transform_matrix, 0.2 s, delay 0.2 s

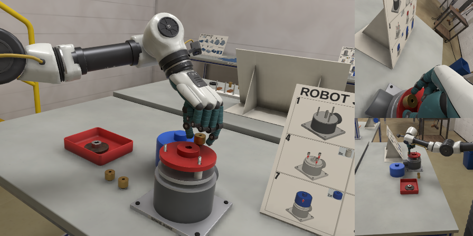R 565 -623 155, 0 0 -100, 0 -100 0, 18, tips 14 23 124, 15 71 126, 7 43 71, -10 42 61, -21 40 56. Base. Camera 80 -902 387, 77 54 -33, 60 -80 8
matrix: 1.000 -0.001 -0.002 0.565 -0.001 -1.000 0.000 -0.623 -0.002 0.000 -1.000 0.155; gripper: 0.018; thumb: 0.014 0.023 0.124; index: 0.015 0.071 0.126; middle: 0.007 0.043 0.071; ring: -0.010 0.042 0.061; little: -0.021 0.040 0.056
base: 0.000 0.000 0.000

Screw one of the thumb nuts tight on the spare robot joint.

matrix: 0.990 0.139 0.003 0.567 0.139 -0.990 0.005 -0.622 0.003 -0.005 -1.000 0.153; index: 0.015 0.070 0.125; middle: 0.006 0.043 0.074; ring: -0.011 0.042 0.064; little: -0.021 0.040 0.059
